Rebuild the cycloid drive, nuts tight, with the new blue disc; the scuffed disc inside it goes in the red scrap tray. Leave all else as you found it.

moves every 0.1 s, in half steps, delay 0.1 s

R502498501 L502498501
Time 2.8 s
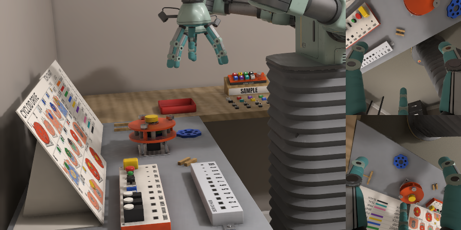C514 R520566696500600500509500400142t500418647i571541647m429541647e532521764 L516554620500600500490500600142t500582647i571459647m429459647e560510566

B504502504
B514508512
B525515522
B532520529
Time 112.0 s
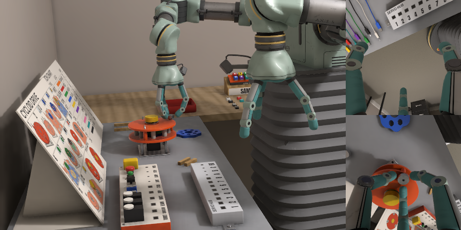C514 R496600662501600500540500409032t500476646i520512646m479512646e505525730 L549575522500600500480500598142t500582647i571459647m429459647e619529519

hold
hold
hold
R504498502t500504500i496498500m504498500
R504500502
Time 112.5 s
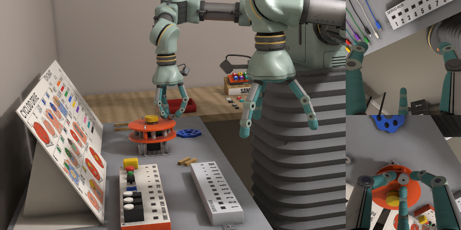C514 R496600662501600500535500406032t500476646i520512646m479512646e505526730 L549575522500600500480500598142t500582647i571459647m429459647e619529519

R504502502t500504500
R502504501500498500500t500505500i496498500m504498500
R501504503500484500500t500501500i499499500m501500500
R501504503500462500500t500503499i495497498m505497498
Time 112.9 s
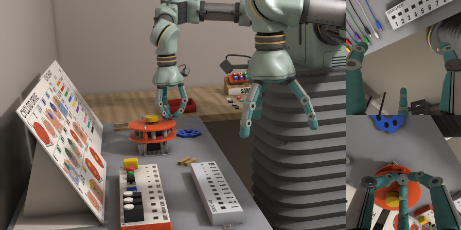C514 R496601662501600500535500406022t500481647i516510646m483509647e505526730 L549575522500600500480500598142t500582647i571459647m429459647e619529519

R501502503499422502500t500506497i491495495m509495495
R501500503499388502500t500507497i491494495m510494495
R501500503499362502500m509496496
R501498503500352500500t500506497
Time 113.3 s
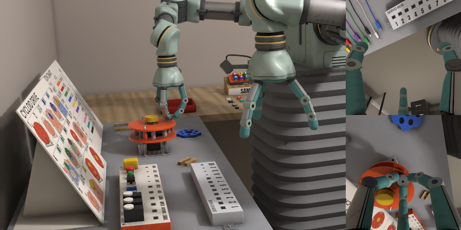C514 R496602662500600500571500430019t500482646i514510645m485508645e505525730 L549575522500600500480500598142t500582647i571459647m429459647e619529519

R501498503500348500500t500507497i491492495m510495496
R501498503500346500500m510495495
R501498503500346500500
R501498503500344500500
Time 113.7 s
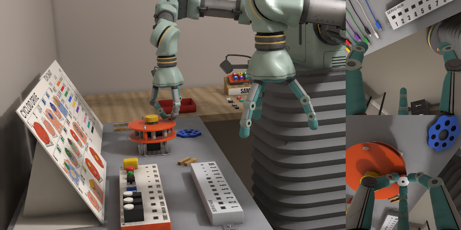C514 R496602662500600500600500506019t500482646i514510645m485509646e505521728 L549575522500600500480500598142t500582647i571459647m429459647e619529519

R501498503500344500500
R502498501500346500500
R502498501500346500500
R502498501500346500500e504478488
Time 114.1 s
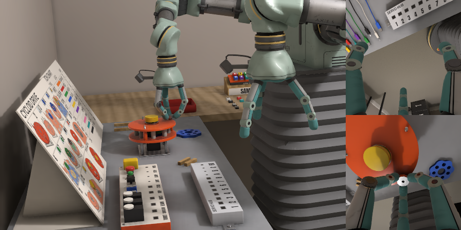C514 R496602662500600501561499579019t500482646i514509645m485509645e506518727 L549575522500600500480500598142t500582647i571459647m429459647e619529519

R502498501498346499500
R502498501498344499500
R502498501500344500500
R502498501500344500500i492491495
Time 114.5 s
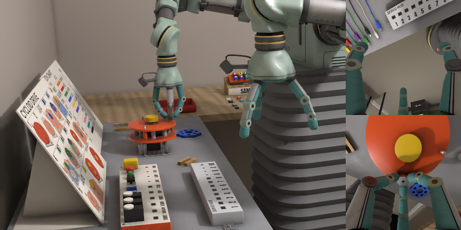C514 R496602662500600500480500598019t500482646i514509645m485509645e507514726 L549575522500600500480500598142t500582647i571459647m429459647e619529519

R502498501500346500500
R502498501500346500500
R502498501500346500500
R504498502500346500500
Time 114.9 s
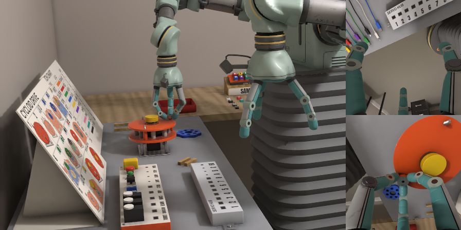C514 R496601662500600500413499550019t500482646i515509645m485509645e507512725 L549575522500600500480500598142t500582647i571459647m429459647e619529519

R504498502500346500500
R504498502500346500500
R503498504500344500500
R503498504501352498500m508494496
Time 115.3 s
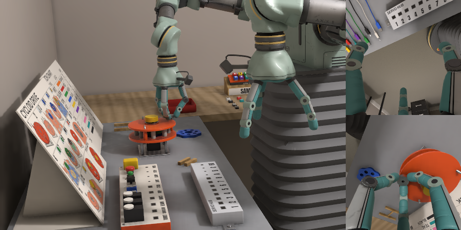C514 R496601662499600500405499467019t500482646i515508645m486509645e507511724 L549575522500600500480500598142t500582647i571459647m429459647e619529519

R503492504501392498500
R504486502
R504474502500476500500
R503466504
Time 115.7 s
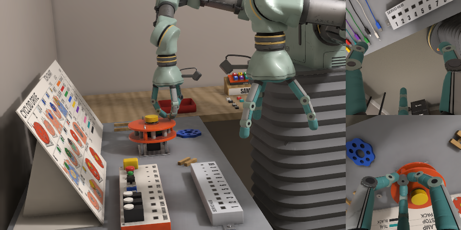C514 R496601662500600500438500422019t500482646i515508645m485509645e508509724 L549575522500600500480500598142t500582647i571459647m429459647e619529519

R501470503
hold
Rt500509496i490494495m507494496
hold
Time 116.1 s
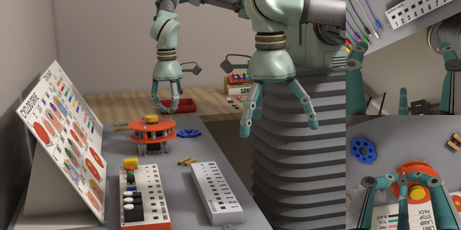C514 R496597662500600500439500421019t500481646i515508645m486508645e509507724 L549575522500600500480500598142t500582647i571459647m429459647e619529519

hold
hold
R500484540500526500500
R497472577500554500500
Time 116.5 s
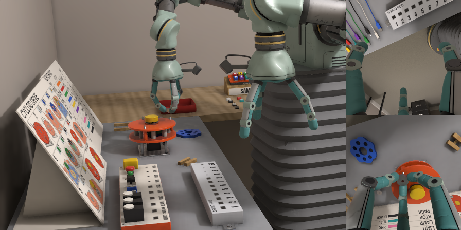C514 R496597662500600500439500421019t500481646i515508645m485508645e509507724 L549575522500600500480500598142t500582647i571459647m429459647e619529519

R493472615500580500500e526480603
R493482633500590500500e531486615
R493492642500594500500e538496620
R492496644500594500500e541514626
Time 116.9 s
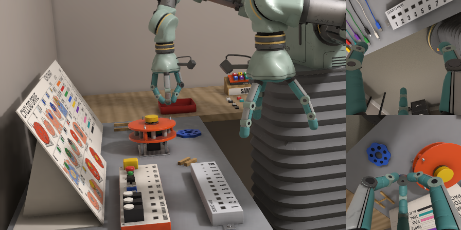C514 R495593679500600500412500453019t500481646i515508645m485508645e512504738 L549575522500600500480500598142t500582647i571459647m429459647e619529519

R492500644500594500500e546530629
R491506641500594500500e548546626
R493532629500594500500e544564612
R494564609500594500500e532572586
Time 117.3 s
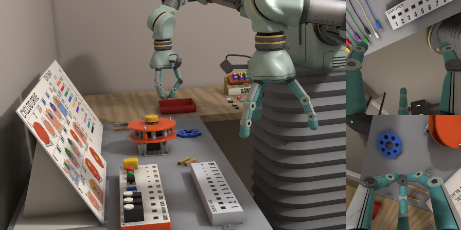C514 R493594702500600500400500503019t500481646i515508645m485508645e519507759 L549575522500600500480500598142t500582647i571459647m429459647e619529519

R498596575502594501500e512582551
R498618544502592501500e492584516
R500618518502584501500
R501606507500574500500
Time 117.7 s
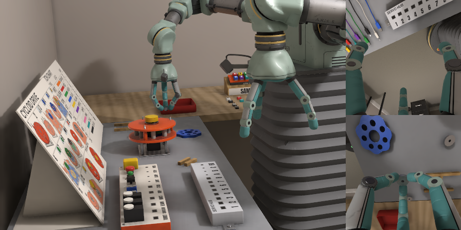C514 R492609714500600500415500552019t500481646i515508645m485508645e523520770 L549575522500600500480500598142t500582647i571459647m429459647e619529519

R504582502500550500500i492493495m507494496
R504558502
R504532502
hold
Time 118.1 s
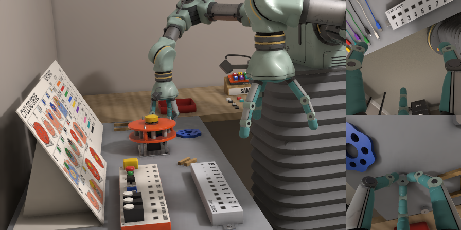C514 R492622714500600500432500573019t500481646i515508645m485508645e520529769 L549575522500600500480500598142t500582647i571459647m429459647e619529519

R502504501
R502500501499500502500
hold
hold
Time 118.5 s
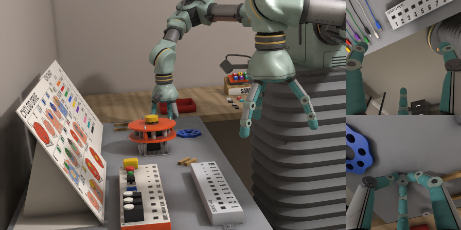C514 R492624714500600500432500574019t500481646i515508645m485508645e520531769 L549575522500600500480500598142t500582647i571459647m429459647e619529519

hold
Rt500505498i496497498m503497498
R502496501t500499500i499500500m501500500
R502494501t500498500i501501500m499501500
R502492501t500497500i502501500m498501500
